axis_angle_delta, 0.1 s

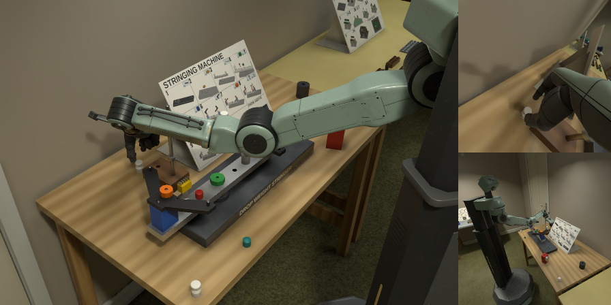R 476 635 72, 9 15 -98, 84 -54 0, 24, tips 19 27 148, 19 86 150, 8 52 89, -14 48 80. Base. Camera -672 580 895, 79 -16 -59, -19 -98 1

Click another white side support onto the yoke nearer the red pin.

position: 0.0 0.0 -0.2; gripper: 2.3; thumb: 0.0 0.0 0.0; index: 0.0 0.0 0.0; middle: 0.0 0.0 0.0; ring: 0.0 0.0 0.0
base: 0.0 0.0 0.0
